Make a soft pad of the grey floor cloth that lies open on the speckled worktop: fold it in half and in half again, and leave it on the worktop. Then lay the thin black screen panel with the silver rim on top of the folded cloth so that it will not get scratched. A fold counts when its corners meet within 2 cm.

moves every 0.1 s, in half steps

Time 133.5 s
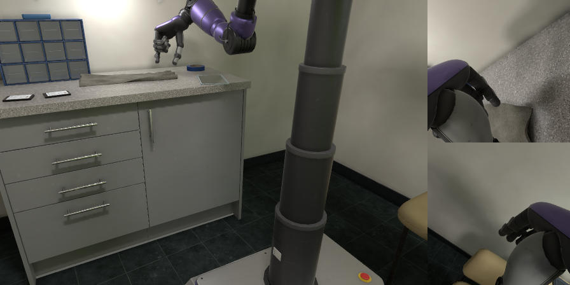C523 R714473561500600500589500546168t526482716i537682718m507683719r478684713l451681680e728446443 L436556690479591464587500450063t526480718i526357720m511424630r483430615l463432604e527522593

L501506504483500508500
L500502503492502503500
hold
L498500497
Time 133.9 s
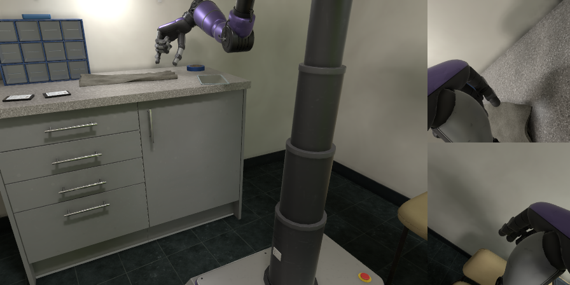C523 R714473561500600500589500546168t526482716i537682718m507683719r478684713l451681680e728446443 L436557691475586456587500450063t526480718i526357720m511424630r483430615l463432604e525520596

hold
hold
hold
L494508505503492498500t500494500i500505500
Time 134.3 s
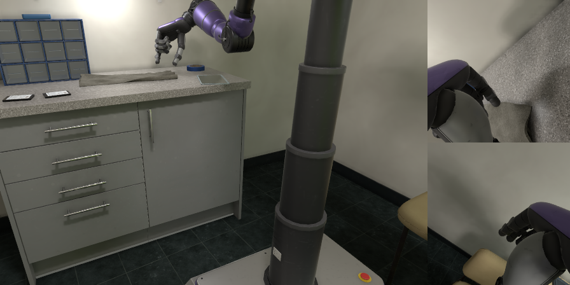C523 R714473561500600500589500546168t526482716i537682718m507683719r478684713l451681680e728446443 L436557690475587457587500450063t526480718i526357720m511424630r483430615l463432604e525521595

L489514511508486494500
L486518518512480493500i500505500
L484522522514476492500t500496500i500504500
L485530519514476492500t500496500i500505500m500500499r499500499l501499499
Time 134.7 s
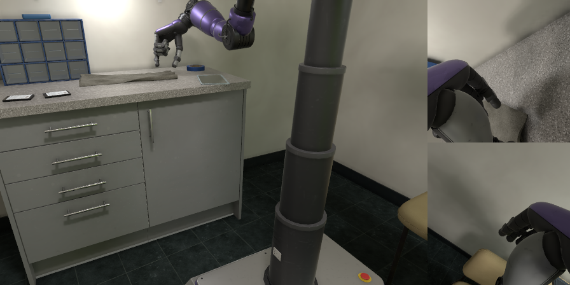C523 R714473561500600500589500546168t526482716i537682718m507683719r478684713l451681680e728446443 L434562694487591461593498464054t526474718i526363720m511424630r483430615l463432604e526517603

L485536517514480495500t500498500i500502500m500501500r499500500l501500500
L490538510510488500500t500495499i500507499m500500499r500500499l500500499
L495536504506496501500t500501500i500499500m500500501r500500501l500500501
L498520501t500501500
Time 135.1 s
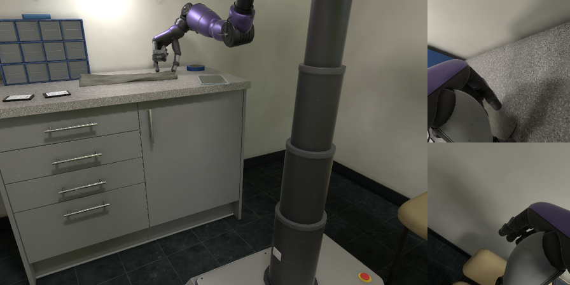C523 R714473561500600500589500546168t526482716i537682718m507683719r478684713l451681680e728446443 L433570697495594465597496475047t526469717i526368719m511424629r483430615l463432604e526515608

L499506498
hold
Li500497500
L498504497500500500500t500495500i500503500
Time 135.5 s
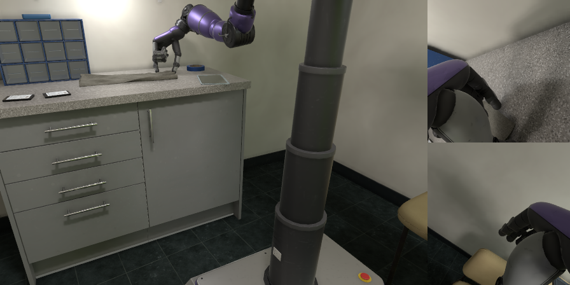C523 R714473561500600500589500546168t526482716i537682718m507683719r478684713l451681680e728446443 L433570698493594467597498474050t526471717i526367719m511424630r483430616l462432605e527515607

Li500505500
Lt500495500
Lt500496500i500505500
Lt500496500i500505500
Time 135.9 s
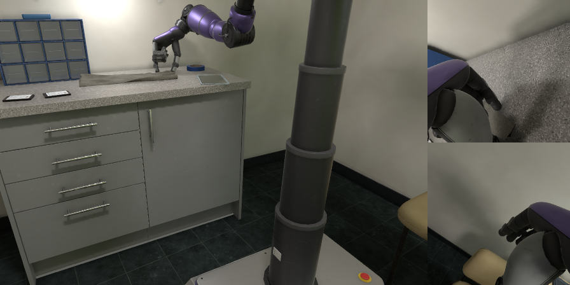C523 R714473561500600500589500546168t526482716i537682718m507683719r478684713l451681680e728446443 L432570698493594467597498474043t527466717i526369719m511424630r483430616l462432605e527515607

Lt500496500i500505500
Lt500495500i500506500
Lt500494500i500506500
Lt500493500i500506500
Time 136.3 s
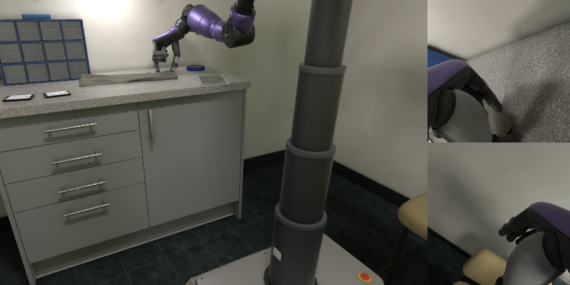C523 R714473561500600500589500546168t526482716i537682718m507683719r478684713l451681680e728446443 L432570698493594467597498474035t527460718i526374720m511424630r483430616l462432605e527515607

Lt500493500i500507500
Lt499494500i500507499
L500506497t499495500i500507499
Lt500496500i500507500
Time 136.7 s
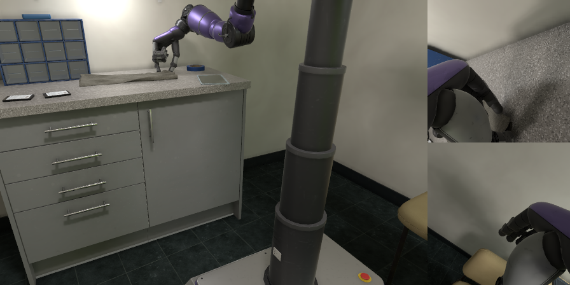C523 R714473561500600500589500546168t526482716i537682718m507683719r478684713l451681680e728446443 L432570698493594467597498474025t526453718i526379720m511424630r483430616l462432605e527515607

L502506496t500496500i500505500
Lt500496500i500506500
L501508494i500508499
Lt500496500
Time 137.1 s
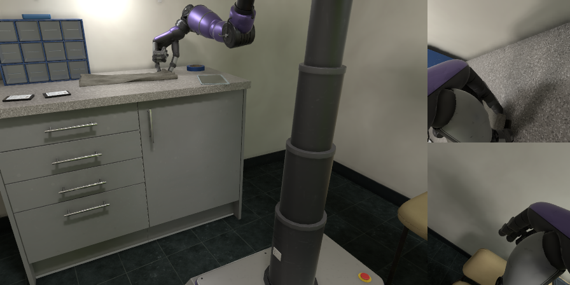C523 R714473561500600500589500546168t526482716i537682718m507683719r478684713l451681680e728446443 L432570698493594467597499474018t526447718i526382720m511424630r483430616l462432605e527516606

Li501508499
L500508497t500496500i501507500
Lt500496500
L502510496i501507500
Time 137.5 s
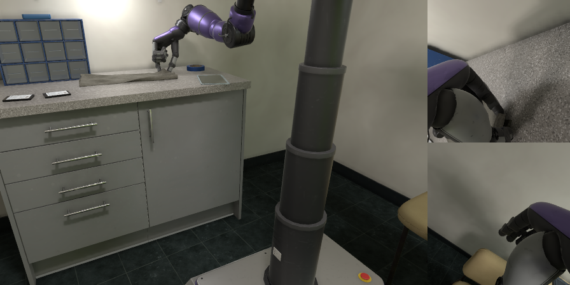C523 R714473561500600500589500546168t526482716i537682718m507683719r478684713l451681680e728446443 L432570698492594467597499474012t526443718i526386720m511424630r483430616l462432605e527516607

Lt500496500i501509499
Lt500496500i501510499
Lt500496500i501510499
L502510496t500496500i501508499
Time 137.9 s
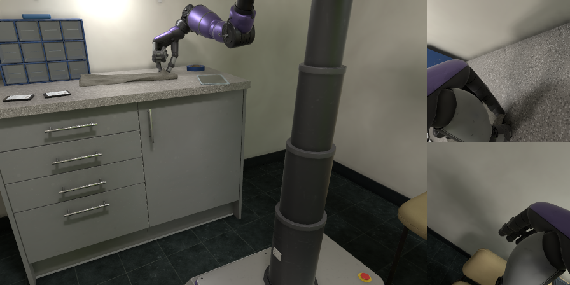C523 R714473561500600500589500546168t526482716i537682718m507683719r478684713l451681680e728446443 L432570698492594467597499474004t526439718i527392721m511424630r483430616l462432605e527516606

Lt500496500i501509499
Lt500496500i501508499
L503510498t500496500i501508499
Lt500496500i501509499
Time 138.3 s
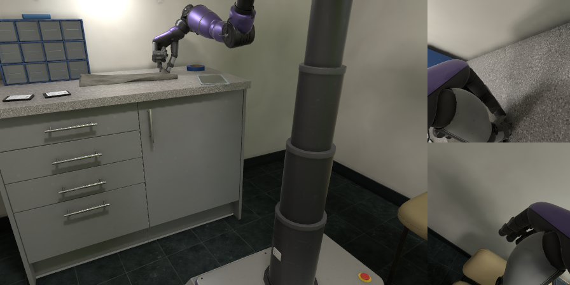C523 R714473561500600500589500546168t526482716i537682718m507683719r478684713l451681680e728446443 L432570698492594467597499474000t527434718i527398721m511424630r483430616l462432605e527516607

Lt500495500i501508499
Lt499495500i501509499
Lt500495500i502509499
Lt500494499i502510498
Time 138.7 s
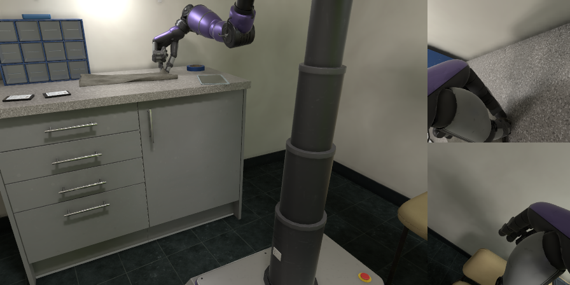C523 R714473561500600500589500546168t526482716i537682718m507683719r478684713l451681680e728446443 L432570698492594467597499474000t526431719i528401722m511424630r483430616l462432605e527515607

Li501507498
L502510496t501484495i503519494m500500497r500500498l501500498
Lt502472489i505532488m500501494r500500495l501499495
Lt504462484i508542482r500500495
Li508541483m500500494r500500495l501499496
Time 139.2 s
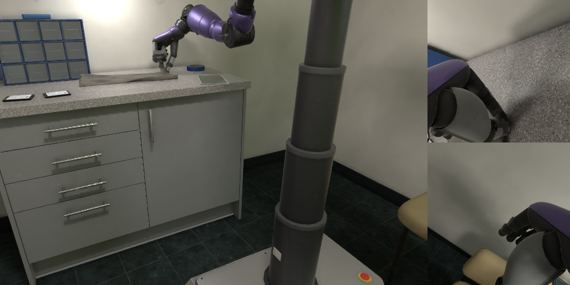C523 R714473561500600500589500546168t526482716i537682718m507683719r478684713l451681680e728446443 L432570698493594467597499474000t527430718i528404721m511425625r483430611l463431600e527516607

Lm500500494r500499495l501499496
Lm500500494r500499495l501499496
Lm500500495r500499495l501499496
Lm500500495r500499495l500499496
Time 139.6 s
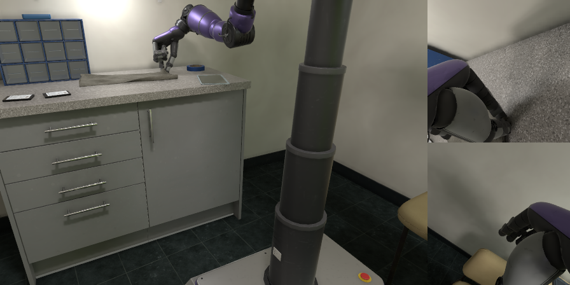C523 R714473561500600500589500546168t526482716i537682718m507683719r478684713l451681680e728446443 L432570698493594467597499474000t527430718i528404721m511424618r483429606l463429595e527515607

Lm500500495r500499495l500499496
Lm500499495r499499495l500499496
Lr499498497l500499497
Lm500498497r499498498l500498498
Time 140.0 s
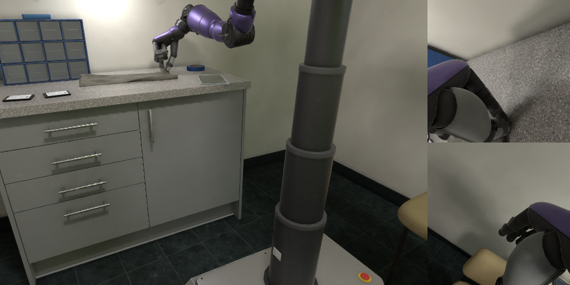C523 R714473561500600500589500546168t526482716i537682718m507683719r478684713l451681680e728446443 L432570698493594467597499474000t527430718i528404721m511423612r483428600l462428590e527515607

Lm500498498r500497498
hold
Lr499498499
hold
hold
Lr500499499
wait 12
L502510496
hold
hold
hold
hold
hold
hold
hold
hold
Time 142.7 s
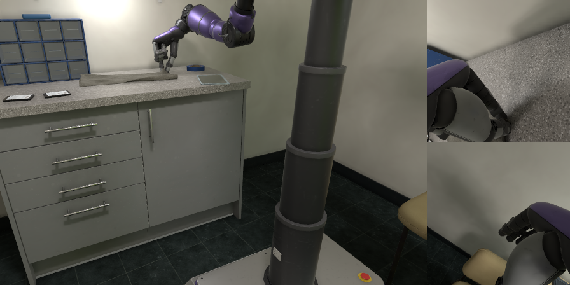C523 R714473561500600500589500546168t526482716i537682718m507683719r478684713l451681680e728446443 L432570698493594467597499474000t527430718i528404721m511421610r482425598l461426589e527515607

L499490496
L500480490
L497470490
L494466489t503465486i507536485m500500499l500500499
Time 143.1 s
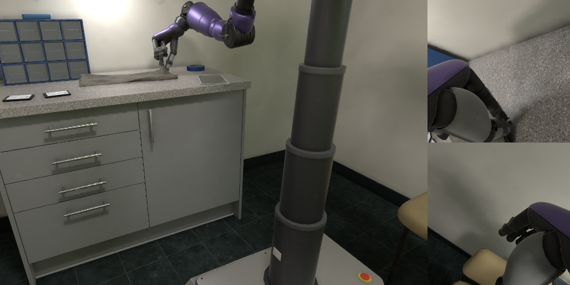C523 R714473561500600500589500546168t526482716i537682718m507683719r478684713l451681680e728446443 L432567696493594467597498474000t527430718i528404721m511421610r482425598l461426589e527516606

L494464492t503462485i507539483
L495470494
L496484495
hold
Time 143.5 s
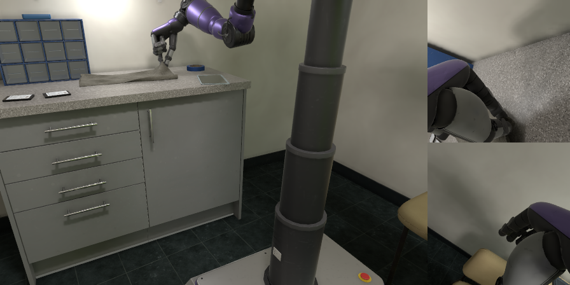C523 R714473561500600500589500546168t526482716i537682718m507683719r478684713l451681680e728446443 L431560695493594467597498474000t528430718i530404721m511421609r482425597l461426588e527515607

Lt502465486i505537484
Lt501471489i504531488m500499498r499499499l501500499
Lt500478492i502524491m500499497r499498498l501499498
Lt500481494i502521493m500499499r500499499l501500499
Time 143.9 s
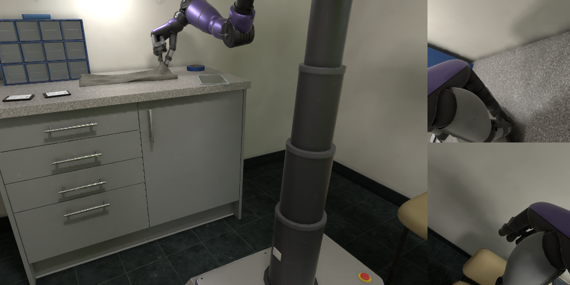C523 R714473561500600500589500546168t526482716i537682718m507683719r478684713l451681680e728446443 L431560695494594466597497474000t527431719i528404721m511420607r482424596l461426587e526515607

Lm500500501l501500501
Ll501501501
L502492483503506498500r500500501l501501501
L509480463508514497500m500501501
L508468438515520496500t501477492i504524491
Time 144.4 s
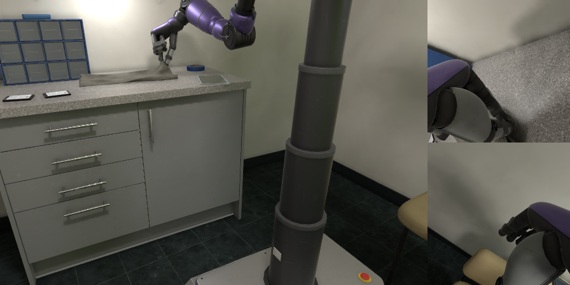C523 R714473561500600500589500546168t526482716i537682718m507683719r478684713l451681680e728446443 L432559692493595469595497469000t527431719i529404721m511421609r483424597l461427588e528518602

L503460419518524494500t501474491i504527490r499500500l501500501
L490462409519526492500t502470489i505531488
L476466407518526491500t502467487i506534486e504530404
L463470407517524489500t502464486i506538484e487522411
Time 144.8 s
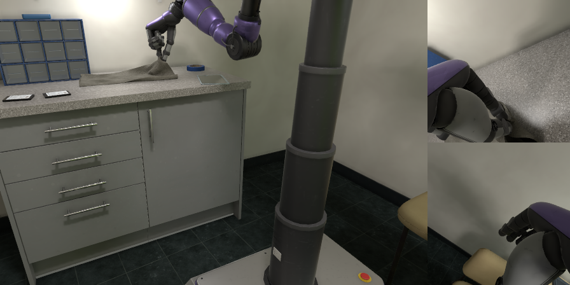C523 R714473561500600500589500546168t526482716i537682718m507683719r478684713l451681680e728446443 L431550675491599486586501449000t527431718i528404721m511421609r482424598l461427589e530526579

L452472408515524491500t503462485i508539483
L441476411515522491500
L435478416517522492500
L428484424515522493500
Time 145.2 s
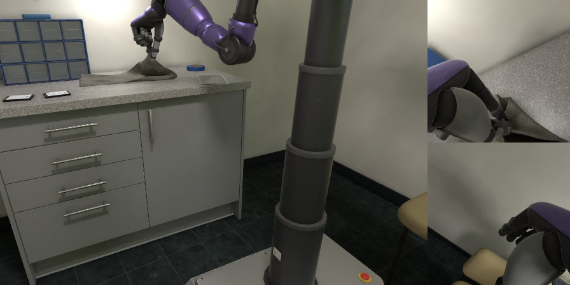C523 R714473561500600500589500546168t526482716i537682718m507683719r478684713l451681680e728446443 L420544657495600501574504433000t528430718i528404721m511421609r482424598l461427589e521529560

L421488427515520493500
L416492431515520493500
L413496436516520495500e449488451
L407500445516520495500e449486461
